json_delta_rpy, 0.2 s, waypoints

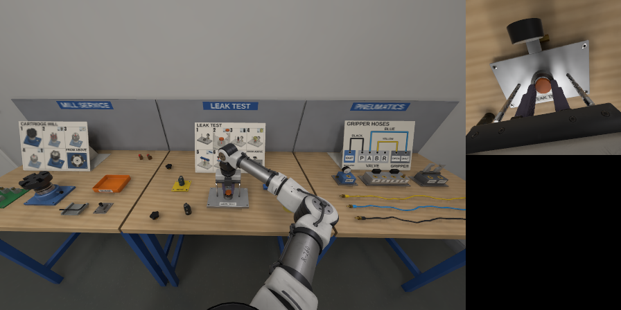R 782 22 47, 1 1 -100, -2 -100 -1, 29. Base. Head 0 34. Camera 258 0 618, 82 0 -57, 0 -100 0

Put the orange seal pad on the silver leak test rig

{"arm": {"position": {"x": -0.1, "y": -0.7, "z": -6.1}, "rotation": {"roll": 0.0, "pitch": 0.1, "yaw": 0.0}, "grip": 0.00}, "base": {"forward": 0.0, "left": 0.1, "turn_left": 0.0}}
